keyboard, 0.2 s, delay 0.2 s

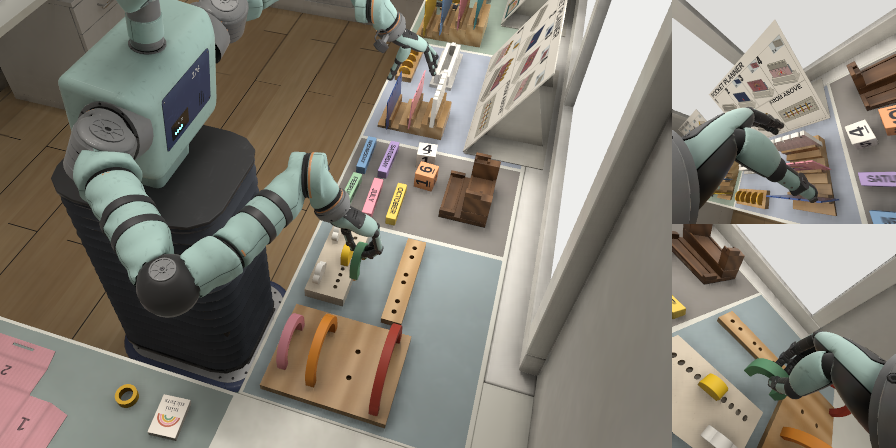R 38 891 720, -4 100 4, 96 5 -28, 11, tips 14 29 104, 19 53 104, 3 52 102. L 167 819 1168, 0 100 0, -98 0 -22, 81, tips 13 10 103, 18 -89 104, 3 -90 105. Base. Camera 1016, 0 75 66, 100 1 0

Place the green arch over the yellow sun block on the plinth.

R> a6 f16 w15 x11
